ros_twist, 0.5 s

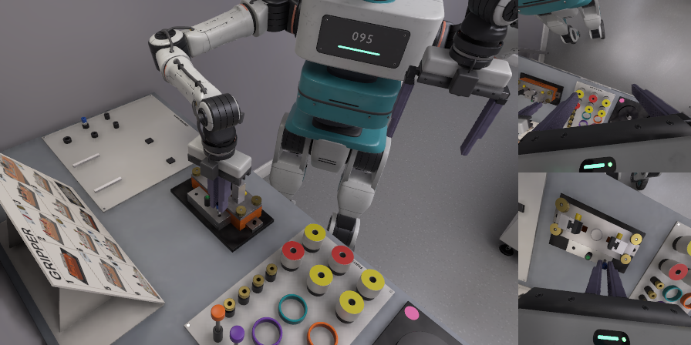R 513 -217 936, 0 0 -100, 25 97 0, 12. L 407 167 1174, 0 0 -100, 0 100 0, 128. Base. Camera 1044 -13 1613, -69 -15 -71, -29 95 8

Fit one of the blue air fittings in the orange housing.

right_twist: {linear: {x: 0.000, y: 0.001, z: -0.010}, angular: {x: 0.00, y: 0.00, z: 0.00}}
right_gripper: {position: 0.000}
left_twist: {linear: {x: 0.000, y: 0.000, z: 0.000}, angular: {x: 0.00, y: 0.00, z: 0.00}}
left_gripper: {position: 0.128}
cmd_vel: {linear: {x: 0.000, y: 0.000}, angular: {z: 0.000}}
